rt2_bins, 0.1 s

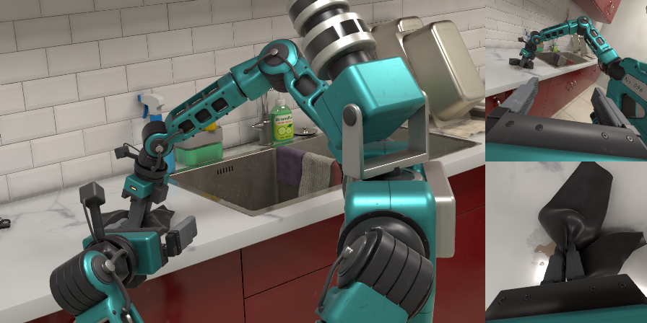R 554 -423 870, 34 -13 -93, -35 -94 0, 9. L 364 86 1059, -16 -98 -7, -98 15 9, 94. Camera 74 1079 1451, 15 -95 -28, -99 -14 -6

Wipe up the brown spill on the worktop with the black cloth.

0 133 145 129 128 128 128 241 128 128 128 128 128 128 0
